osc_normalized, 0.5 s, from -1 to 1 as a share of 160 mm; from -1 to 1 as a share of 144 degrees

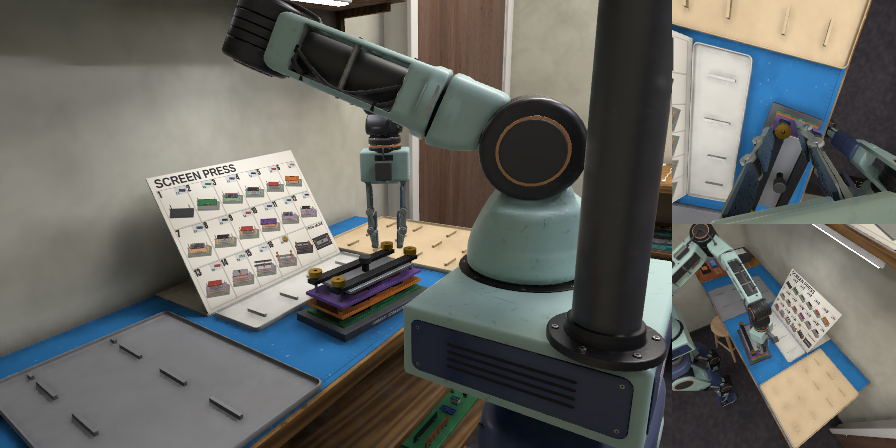R 387 -259 116, -1 0 -100, -88 -47 0, 38. Base. Camera -140 562 430, 60 -75 -28, -79 -62 -5

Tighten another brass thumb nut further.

[0.003, 0.010, 0.089, 0.000, -0.002, 0.339, 0.46, 0.000, 0.000, 0.000]
